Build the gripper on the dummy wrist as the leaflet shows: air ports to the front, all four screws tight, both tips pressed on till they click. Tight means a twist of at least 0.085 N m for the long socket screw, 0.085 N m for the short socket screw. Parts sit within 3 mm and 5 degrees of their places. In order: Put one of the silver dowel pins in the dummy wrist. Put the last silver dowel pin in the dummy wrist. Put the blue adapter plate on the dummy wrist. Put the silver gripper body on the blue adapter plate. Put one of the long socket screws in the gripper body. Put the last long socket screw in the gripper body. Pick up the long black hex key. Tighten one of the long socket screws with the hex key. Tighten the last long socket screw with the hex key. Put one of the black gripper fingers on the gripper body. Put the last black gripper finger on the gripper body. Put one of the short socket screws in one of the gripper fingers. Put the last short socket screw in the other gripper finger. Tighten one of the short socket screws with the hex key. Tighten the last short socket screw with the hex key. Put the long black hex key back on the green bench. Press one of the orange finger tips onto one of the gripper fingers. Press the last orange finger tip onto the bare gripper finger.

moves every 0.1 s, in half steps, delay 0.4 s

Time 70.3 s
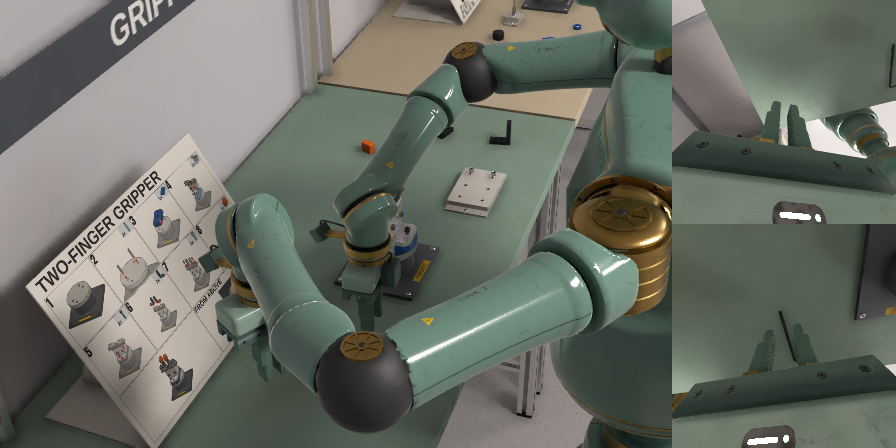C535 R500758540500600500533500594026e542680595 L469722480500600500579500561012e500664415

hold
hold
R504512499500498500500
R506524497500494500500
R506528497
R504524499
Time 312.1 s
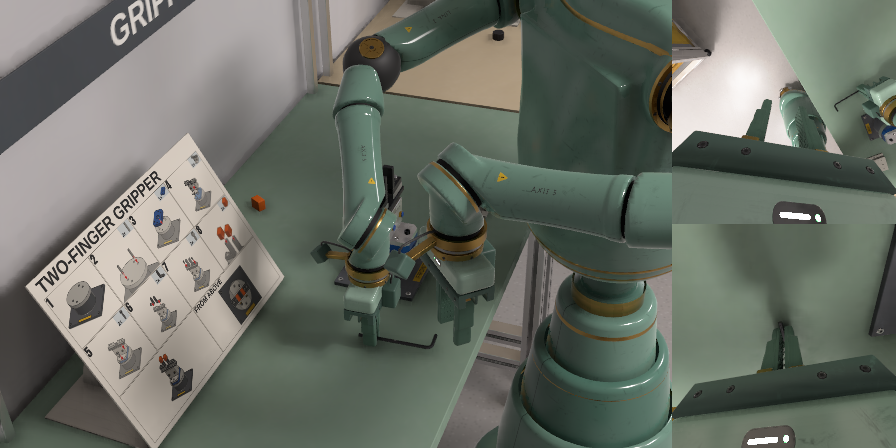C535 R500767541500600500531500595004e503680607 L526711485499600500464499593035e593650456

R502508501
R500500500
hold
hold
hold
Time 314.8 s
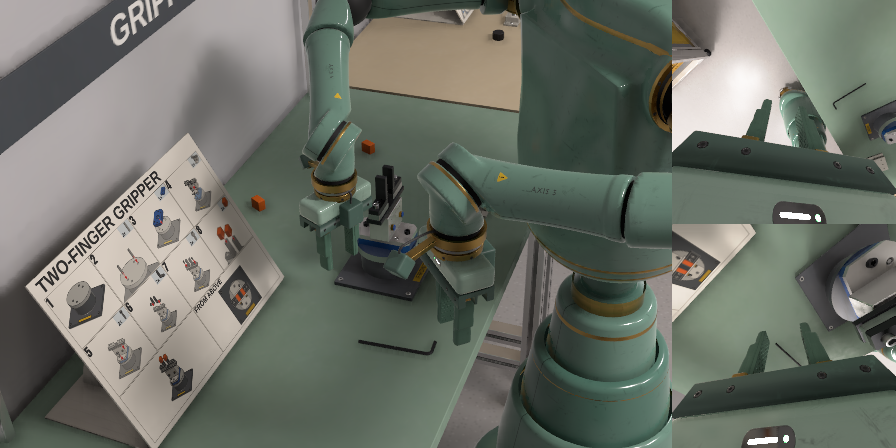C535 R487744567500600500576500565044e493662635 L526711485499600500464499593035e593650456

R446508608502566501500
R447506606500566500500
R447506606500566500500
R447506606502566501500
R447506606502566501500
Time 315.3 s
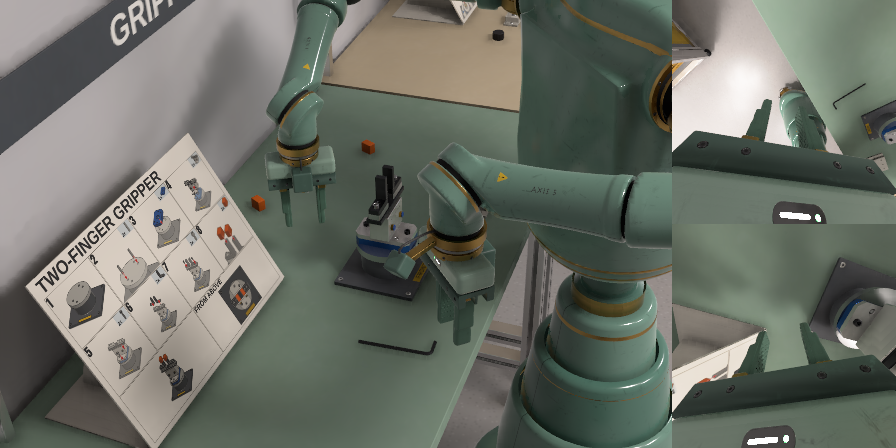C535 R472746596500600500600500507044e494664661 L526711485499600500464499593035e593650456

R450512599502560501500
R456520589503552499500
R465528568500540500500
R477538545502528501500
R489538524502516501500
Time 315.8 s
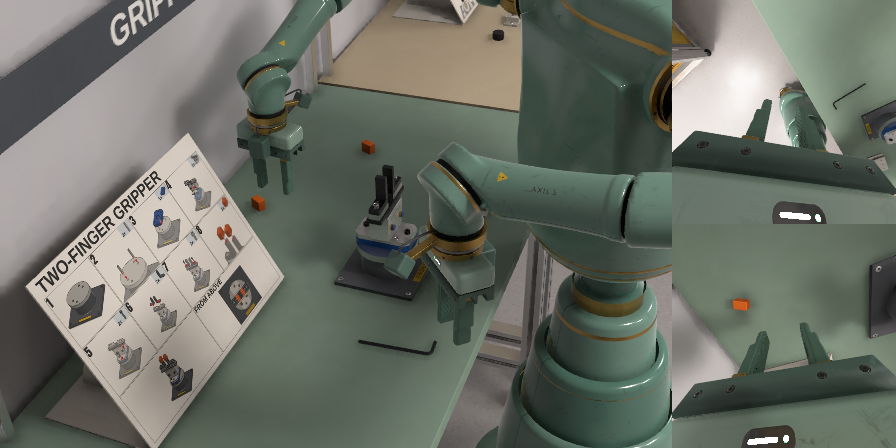C535 R457748626500600500584500446044e501666678 L526711485499600500464499593035e593650456

R496530509
R499518502
R500508500
hold
hold
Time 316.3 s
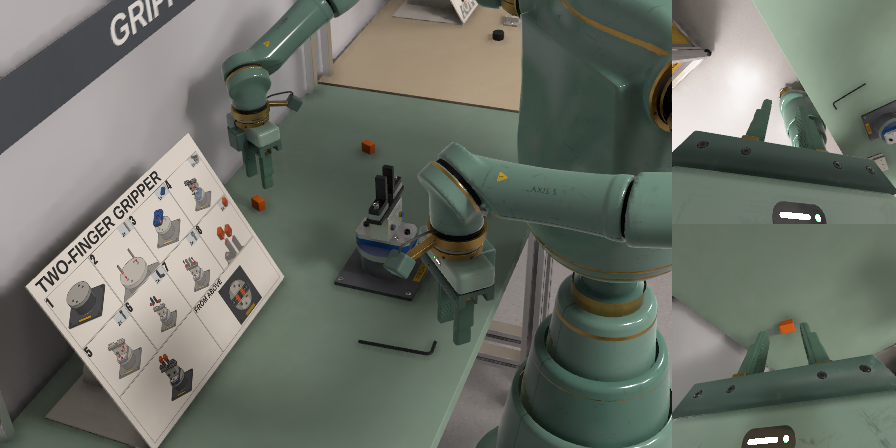C535 R448756642501600500561499421044e502671681 L526711485499600500464499593035e593650456

hold
R498498492500496500500
R493498486499494502500
R493498486499494502500
R497498491500494500500
R499498494
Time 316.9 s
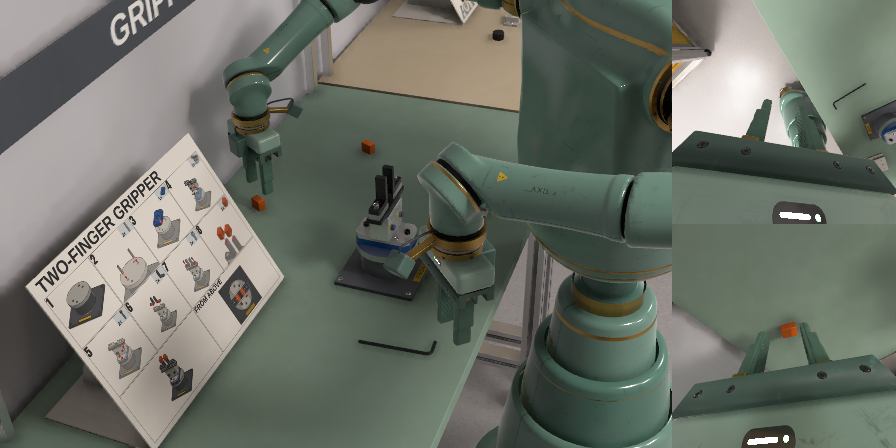C535 R448759642501600500561500421044e502673680 L526711485499600500464499593035e593650456

hold
R500500500
hold
hold
hold
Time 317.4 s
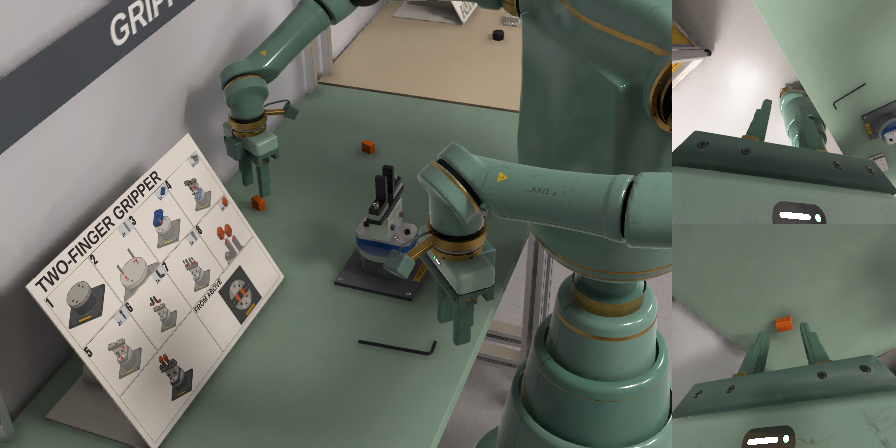C535 R447759639500600500565500424044e501673678 L526711485499600500464499593035e593650456

R502512501502498501500
R502528501
R500534500
R500532500
R500526500
R501518503
R502510501
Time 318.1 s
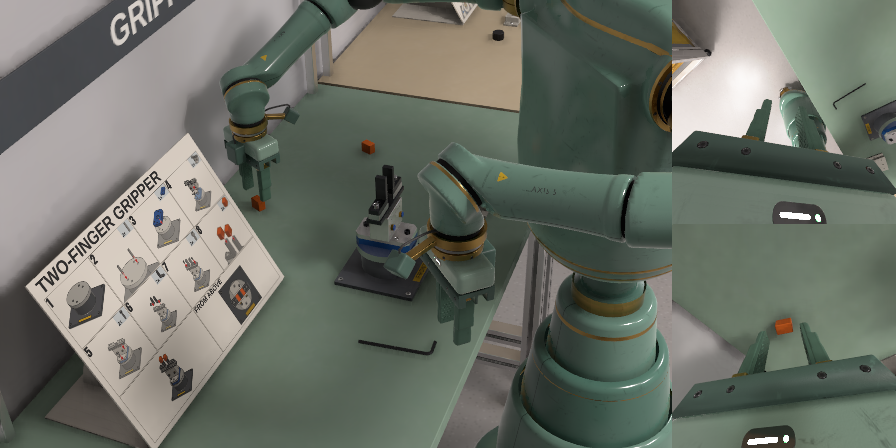C535 R447762639500600501565501424044e501674677 L526711485499600500464499593035e593650456

hold
hold
R500498500500498500460
R500498500500498500460
R500498500500500500473
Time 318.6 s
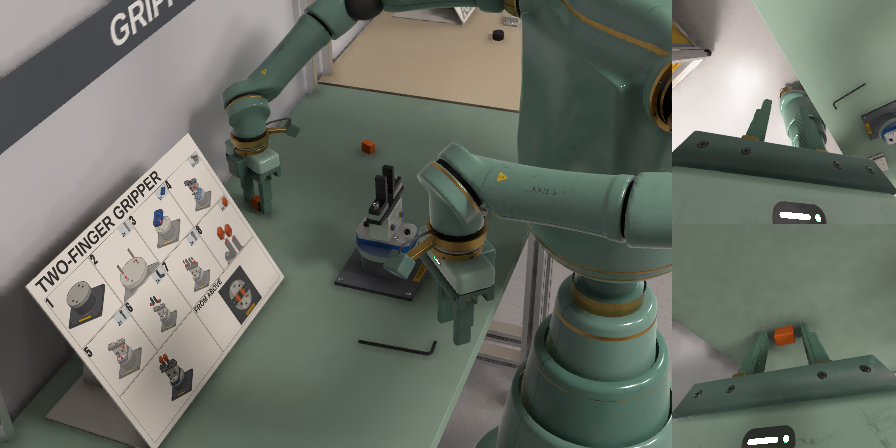C535 R447768639500600500565500424044e500678674 L526711485499600500464499593035e593650456

hold
hold
hold
R503480499
R506460495
R524448480500494500500
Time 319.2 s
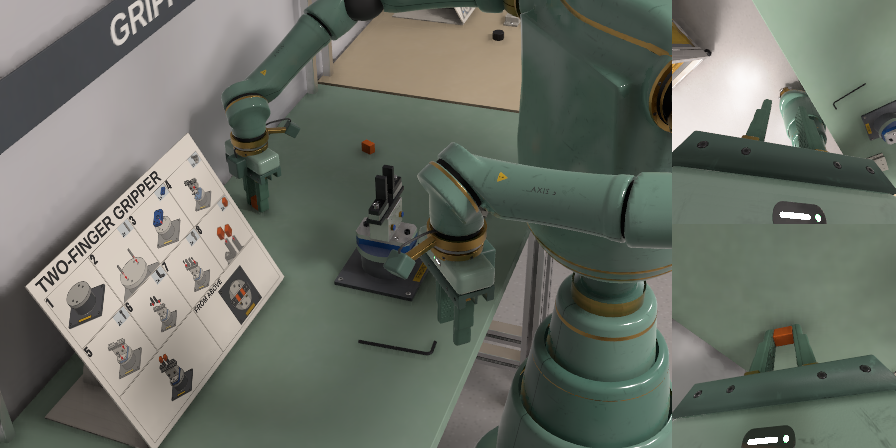C535 R447768639500600500566500425024e500678674 L526711485499600500464499593035e593650456

R545442463500490500500
R562438448498486499500
R573438436499484497500
R578438432499484497500
R579436433499484497500
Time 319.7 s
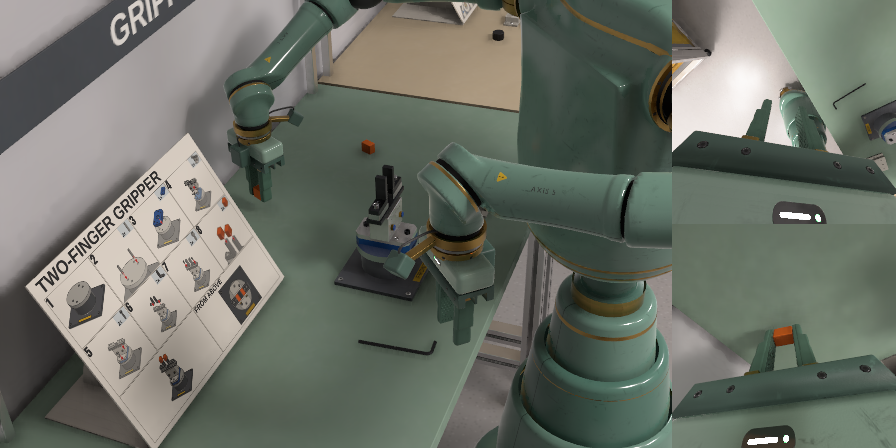C535 R450760636499600501568501427024e501674677 L526711485499600500464499593035e593650456

R579436433499482497500
R578438432501482498500e489466478
R578438432501482498500e486464471
R578436432498482499500
R578436432498484499500
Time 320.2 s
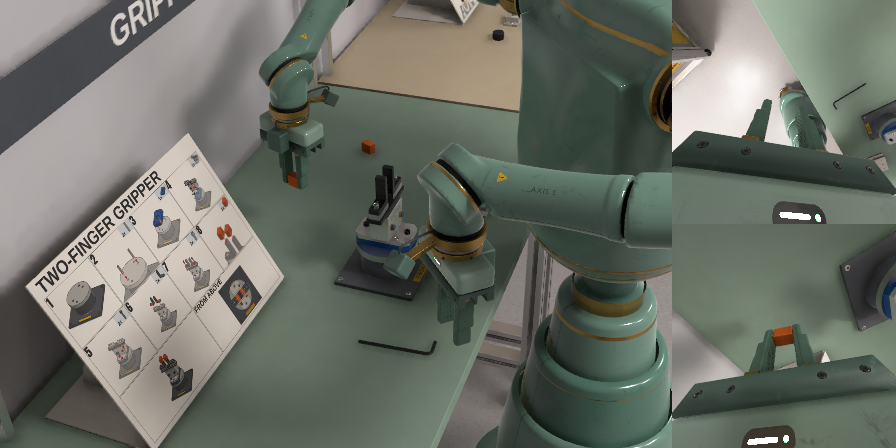C535 R470742619499600500578501437024e502665681 L526711485499600500464499593035e593650456

R577438434499484497500
R571444439499484497500
R563452446501486498500
R553464454501488498500
R542478463498490499500
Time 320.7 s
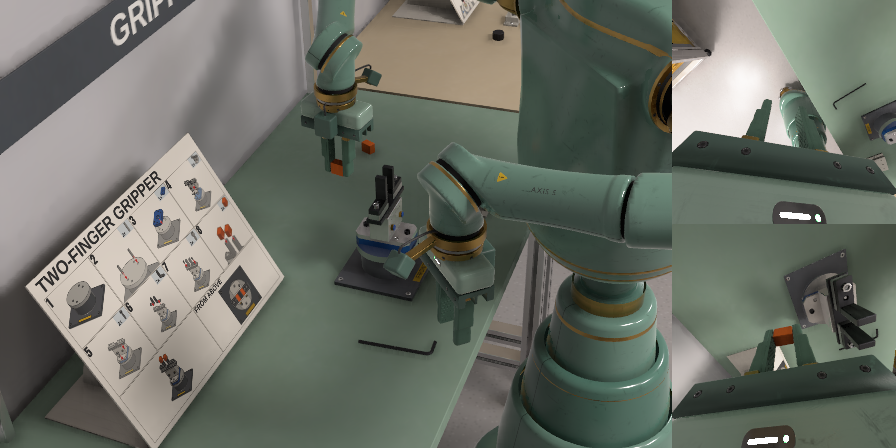C535 R491725601499600500587501451024e499656674 L526711485499600500464499593035e593650456

R529494476498494499500
R516508487
R506508495500498500500
hold
R502500501
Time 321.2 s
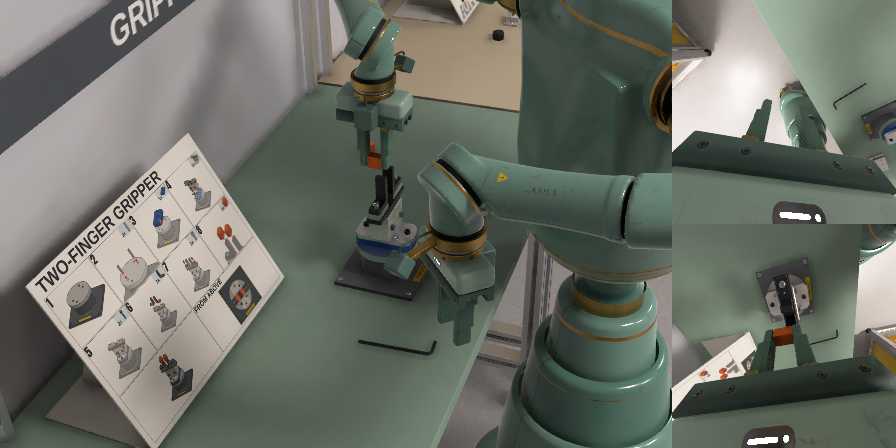C535 R505716589499600500592501461024e495650661 L526711485499600500464499593035e593650456

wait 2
R500502500
R501504498
R501508498498498499500
R501508498
R500506500
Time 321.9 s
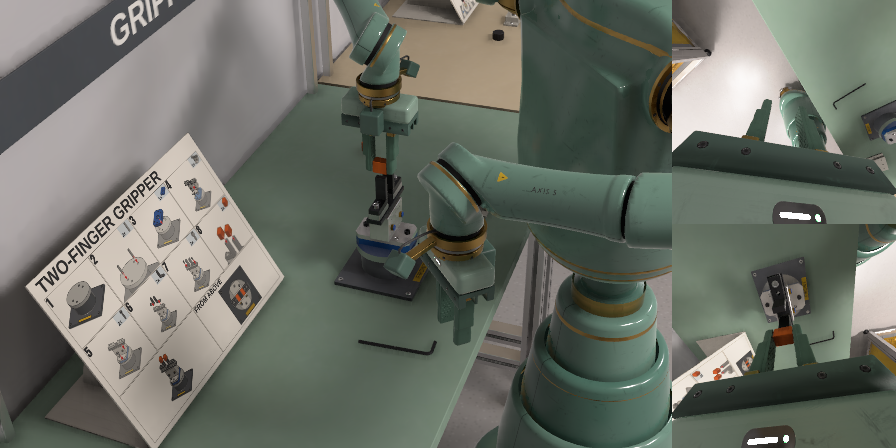C535 R506717588499600500593501462024e495651659 L526711485499600500464499593035e593650456

R500504500
R502504501
R502504501
R502506501
R502510501
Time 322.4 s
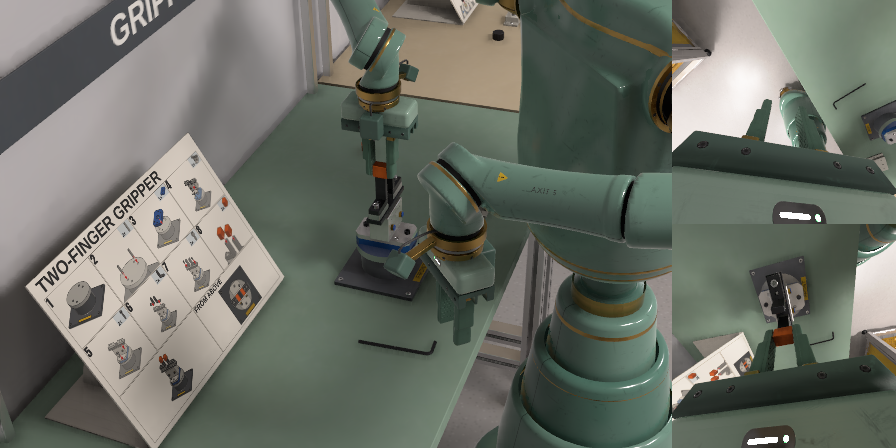C535 R506719587500600500593500463024e494652659 L526711485499600500464499593035e593650456

R502512501
R502516501
R502520501
R502524501
R503516502
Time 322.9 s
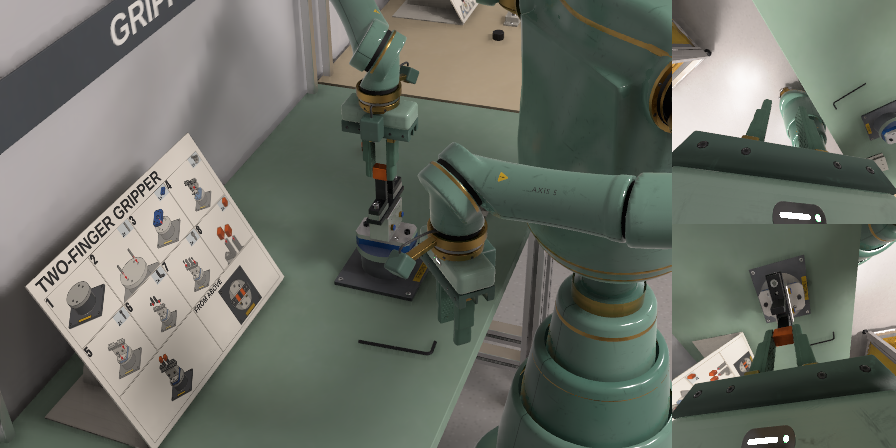C535 R506720587499600499593500463024e494652659 L526711485499600500464499593035e593650456

R503512502
R503514502
R503516502
R503514502
R503508502
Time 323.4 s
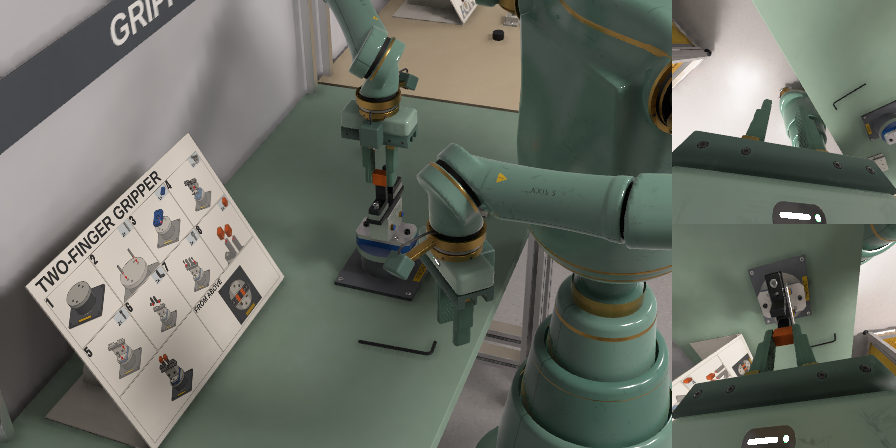C535 R506722587500600499593500463024e494654658 L526711485499600500464499593035e593650456

R503504502
R503500502
R503496502
hold
hold
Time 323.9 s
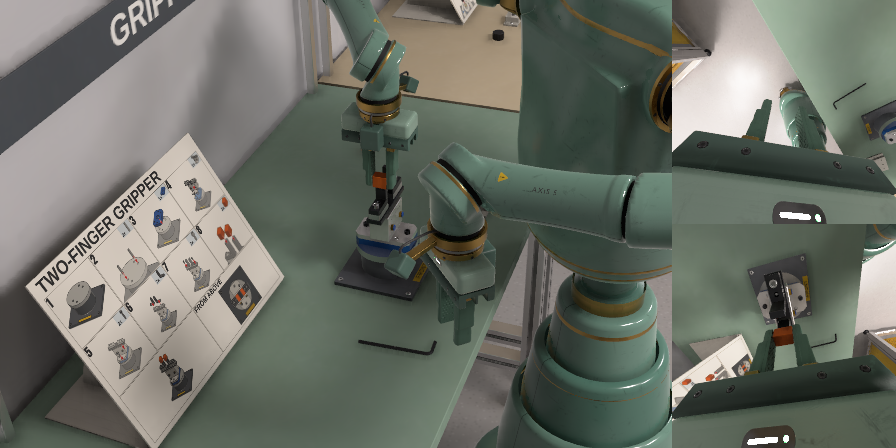C535 R506724587499600499593500463024e494655658 L526711485499600500464499593035e593650456

R502498501
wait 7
R502500501500500500514
R502500501500500500512
hold
R500498500
R500494500
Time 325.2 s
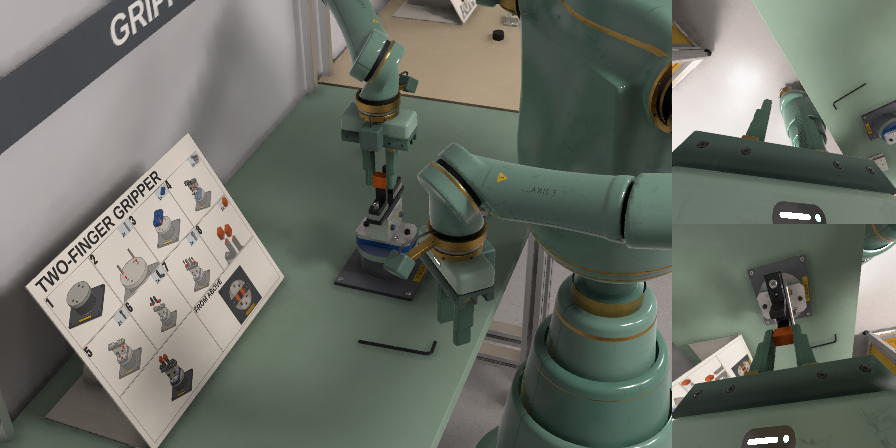C535 R506724587500600500593500463024e494655658 L526711485499600500464499593035e593650456

R502474501
R502452504
R501436513500502500500
R500438529500504500500
R498478564500508500500
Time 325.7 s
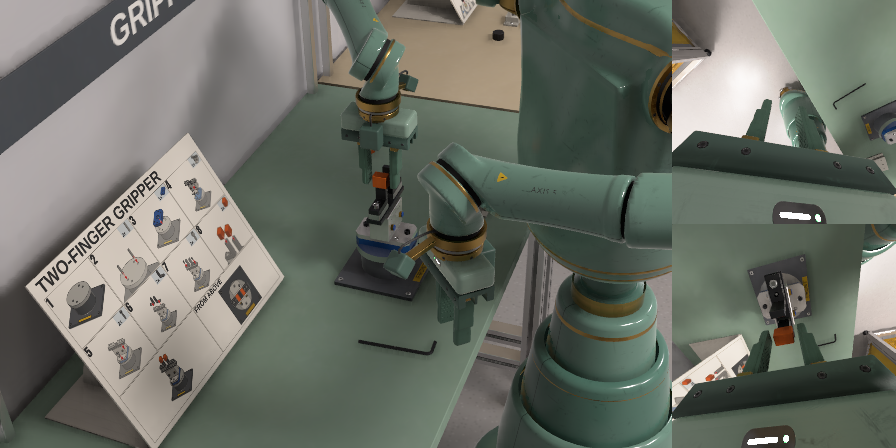C535 R506723587500600500593500463036e494655658 L526711485499600500464499593035e593650456

R497524597501512498508
R495548610501514498500
R495554610500514500500
R497556607502514501500
R497556607503514499500
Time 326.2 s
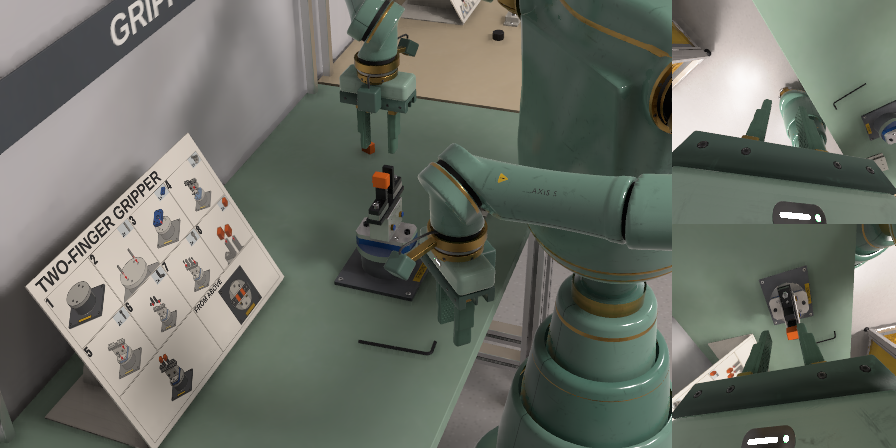C535 R506712597500600499591500459039e497648667 L526711485499600501464499593035e593650456

R497556607501516498500
R496556609500516500500
R496556609502514501500
R497556607503514499500
R496556609503514499500
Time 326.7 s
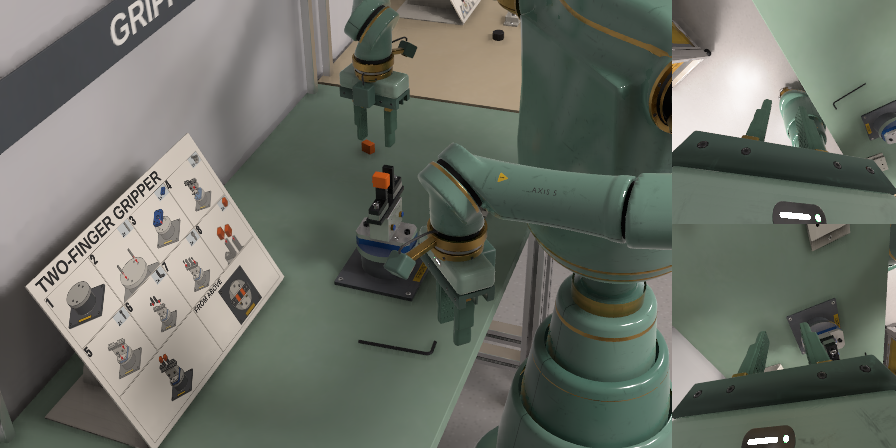C535 R504727627500600499585499447044e513658696 L526711485499600500464499593035e593650456

R494556608502514501500
R494554608502514501500e577512529
R497552604502514501500e564510520
R496548594502512501500e551508513
R497542583502512501500e538506509
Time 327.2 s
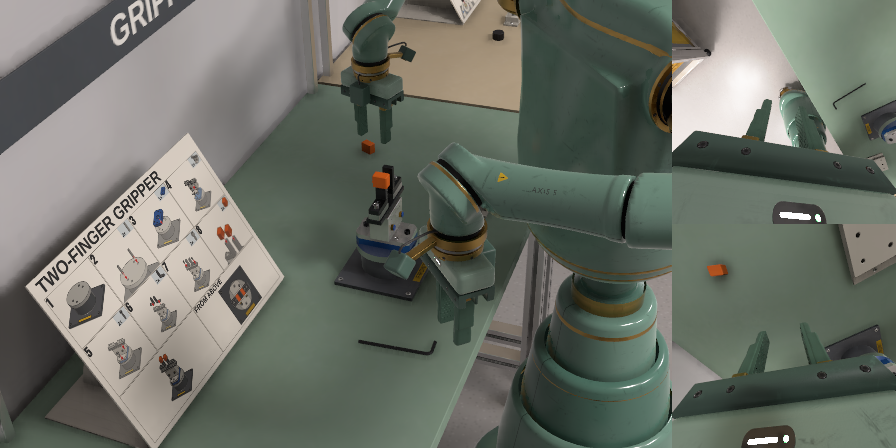C535 R503742656501600499576499436044e538666714 L526711485499600500464499593035e593650456

R497534568502510501500
R497526554502508501500
R498518538
R499512526500502500500e497494501
Re496492499
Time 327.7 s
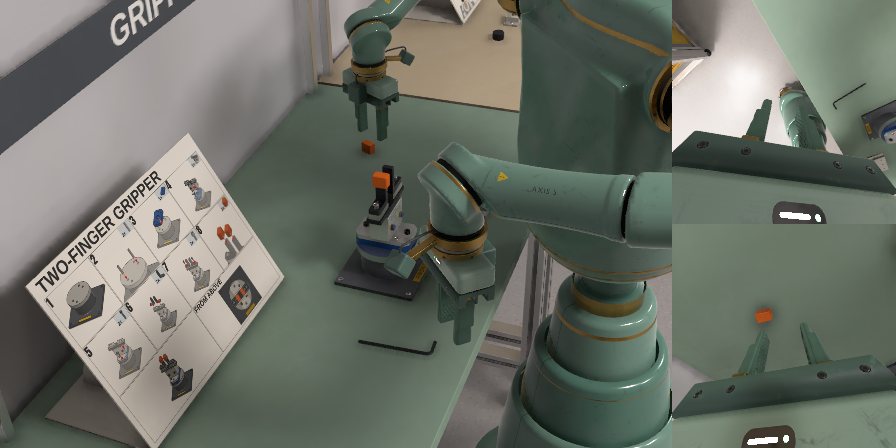C535 R501755681500600499568499427044e554668720 L526711485499600500464499593035e593650456

hold
hold
R500500500
hold
hold
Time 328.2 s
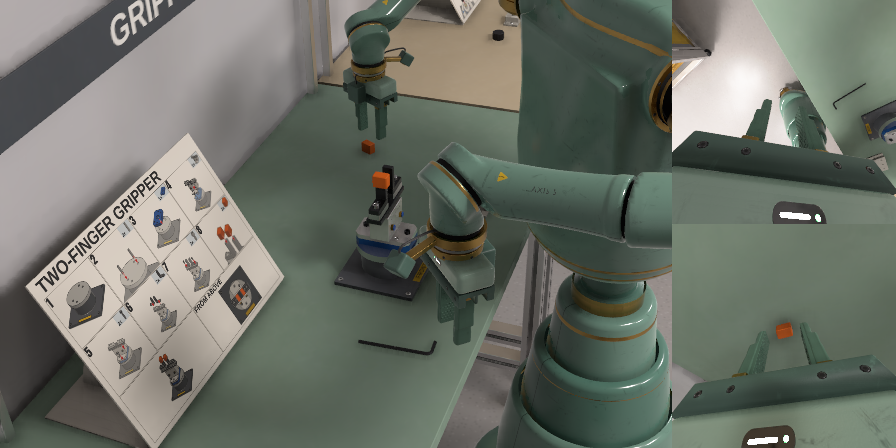C535 R501759689500600500566499425044e556667720 L526711485499600500464499593035e593650456

R498500499
R492510497502496501500
R489522495502492501500
R491530496500492500500
R493532495500496500500
R498526499
R500518500e481496496
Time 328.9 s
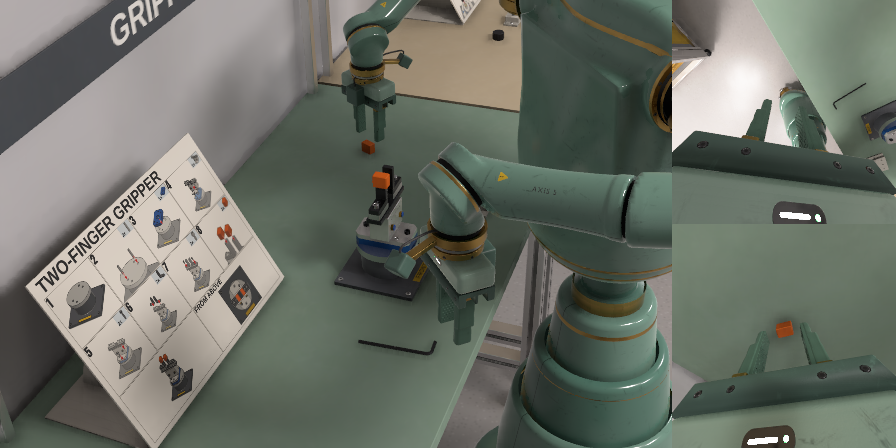C535 R500761689500600500567500426044e554667720 L526711485499600500464499593035e593650456

Re488496497
R500502500500498500500
hold
R502500501500500500460
R503498499500500500460
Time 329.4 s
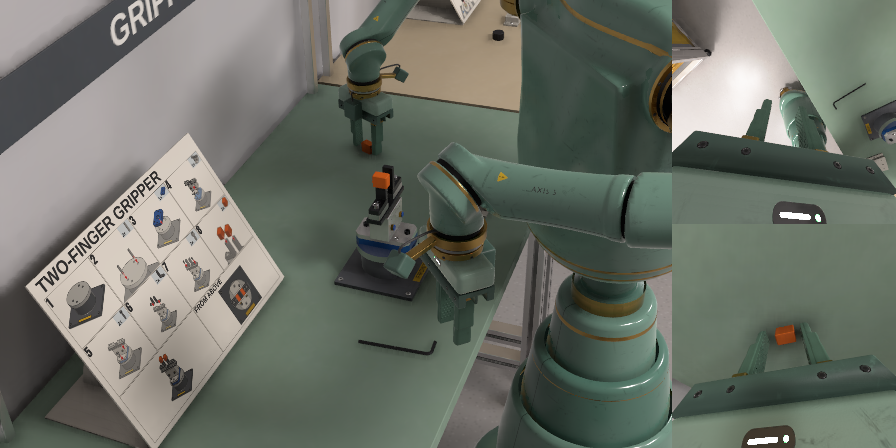C535 R499768688500600500569500428044e547667718 L526711485499600500464499593035e593650456

R501498498500500500460
R500500500500500500490
R500500500500500500490
R502500501500500500490
hold
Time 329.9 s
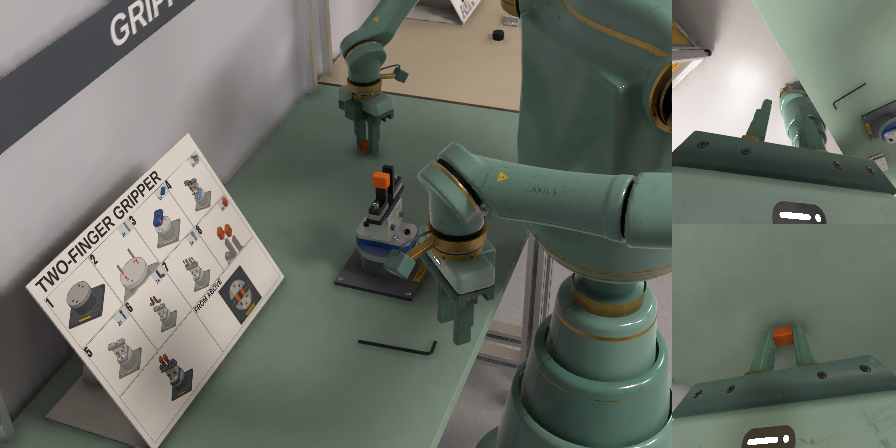C535 R499768688500600500570500429024e546667718 L526711485499600500464499593035e593650456

hold
R500498500
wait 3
R501480498
R500460493
R503450468500496500500
R507448440500492500500
R510446415500490500500
